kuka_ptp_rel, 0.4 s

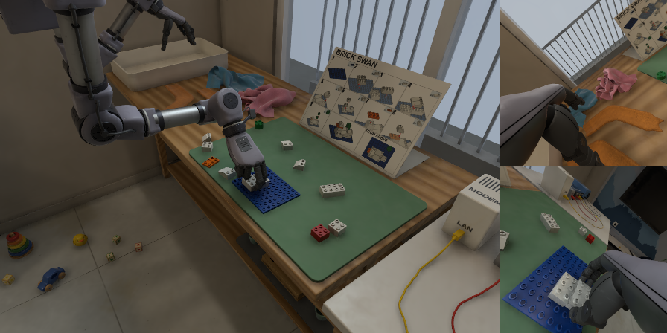R joints -10 -11 93 -48 -85 94, 329 -311 44, -1 0 -100, 0 -100 0, 42, tips 15 16 124, 23 73 125, 5 73 126, -12 42 56, -28 39 51. L joints -1 3 135 3 -97 3, 414 280 262, 0 0 -100, -100 0 0, 96, tips 15 12 123, 26 -105 124, 5 -106 125, -16 -106 122, -40 -102 103. Torso joints 545. Base. Camera -88 -905 631, 46 66 -60, 82 -57 -1

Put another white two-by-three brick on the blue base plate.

R: PTP_REL {A1 0.21, A2 0.12, A3 -1.34, A4 0.04, A5 0.72, A6 0.87}
R: GRIP(27.2)
L: PTP_REL {A1 -0.01, A2 0.09, A3 0.02, A4 0.06, A5 -0.01, A6 0.05}
